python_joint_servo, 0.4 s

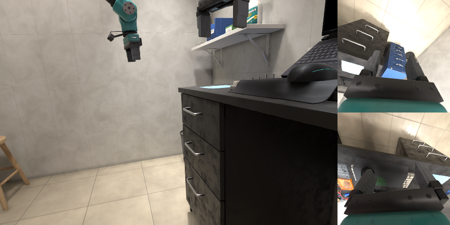R joints -4 40 97 -27 48 23, 660 -270 535, 0 0 -100, 0 100 0, 94. L joints -2 42 94 -25 46 13, 682 273 522, 4 -4 -100, 12 99 -3, 63. Camera 273 -581 428, 56 80 -20, 81 -58 -6
right.servo_j([-0.064, 0.690, 1.693, -0.477, 0.840, 0.400])
right.gripper.move(0.094)
left.servo_j([-0.043, 0.730, 1.634, -0.441, 0.801, 0.227])
left.gripper.move(0.063)

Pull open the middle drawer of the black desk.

left.servo_j([-0.039, 0.785, 1.694, -0.406, 0.577, -0.046])
left.gripper.move(0.034)
